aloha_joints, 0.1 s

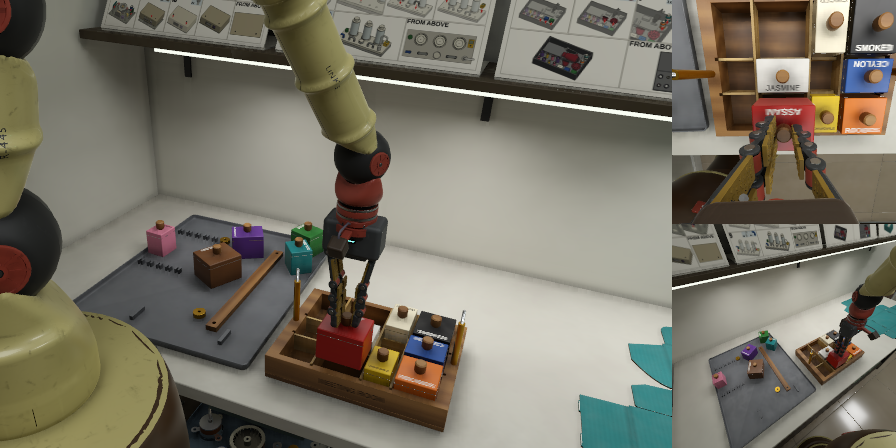R joints 8 7 39 103 0 32 -35, 498 -68 1013, -1 0 -100, 45 -89 0, 18. Torso joints 344. Base. Camera -55 -549 1545, 65 61 -45, 71 -70 6
[0.145, 0.124, 0.673, 1.794, 0.003, 0.553, -0.615, 0.14, 0.344, 0.000, 0.000, 0.000]

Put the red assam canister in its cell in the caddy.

[0.144, 0.127, 0.679, 1.795, -0.002, 0.538, -0.608, 0.00, 0.344, 0.000, 0.000, 0.000]
